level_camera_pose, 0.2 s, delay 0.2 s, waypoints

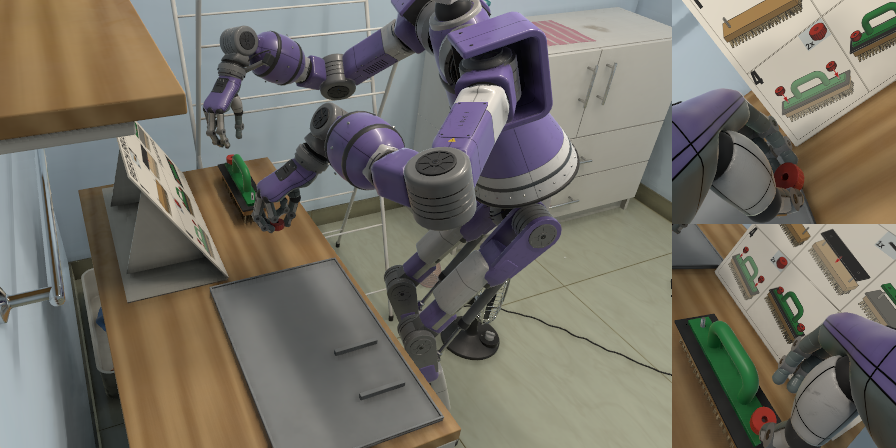R -217 671 1282, 14 99 -9, -52 0 -86, 38, tips 15 20 124, 24 72 125, 6 72 125, -10 40 66. L -84 682 965, 0 100 0, 93 0 37, 19, tips 14 -29 124, 24 -64 125, 6 -63 125, -10 -43 56. Base. Camera 791, 2 58 82, 100 -4 0
R446668571514599491448500414038t500500500i500500500m500500500r500500500 L479670491500600500593500537019t500500500i500500500m500500500r500500500 B500500500

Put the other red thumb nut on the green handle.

R446668570515599491449500414036t500501500i500501499r500500501 L469671515500600500579500561004t500487497i499505498m500507497
